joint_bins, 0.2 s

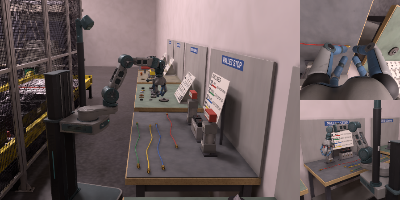R joints -37 4 19 85 -32 65 -9, 497 418 193, -1 26 -97, 30 92 24, 28, tips 0 -24 158, 24 0 157, 0 24 157, -24 0 157. Torso joints 578. Base. Camera 891 -1670 670, -21 95 -24, 97 22 1

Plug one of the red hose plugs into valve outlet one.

121 166 148 137 106 91 131 45 128 128 128 128 128 128 128 128 128 128 128 128 129 128 128 128
